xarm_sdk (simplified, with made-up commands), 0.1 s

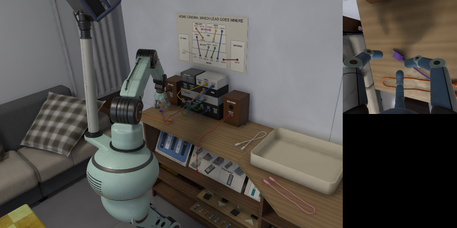R 541 404 42, 17 26 -95, -51 -80 -31, 41, tips 0 -47 141, 17 10 133, -17 9 133. Base. Camera -691 -986 923, 62 64 -45, 69 -72 -7
arm.set_servo_cartesian([541.3, 404.5, 41.8, -162.1, -0.1, -32.5])
arm.set_gripper_position(246)
arm.move_thumb(0.0, -47.4, 140.9)
arm.move_index(16.6, 9.6, 132.6)
arm.move_middle(-16.6, 9.5, 132.5)
base.move(0.0, 0.0, 0.0)

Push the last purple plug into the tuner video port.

arm.set_servo_cartesian([542.1, 406.3, 34.8, -162.1, -0.1, -32.5])
arm.set_gripper_position(248)
arm.move_thumb(0.0, -47.3, 140.7)
arm.move_index(17.3, 9.6, 132.8)
arm.move_middle(-17.3, 9.4, 132.7)
